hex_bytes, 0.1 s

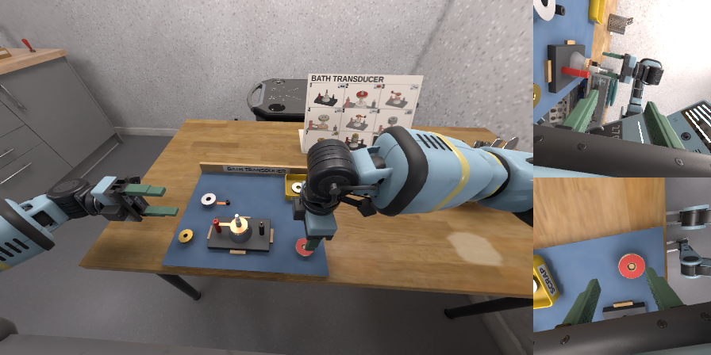R 99 398 201, 0 100 1, -1 1 -100, 64. L -227 327 236, 100 0 -6, 0 -100 -1, 66. Base. Camera 478, 0 72 69, 100 0 0

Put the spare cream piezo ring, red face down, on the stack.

7FB83987781B7FE82F6AD800800800800800800673800800800
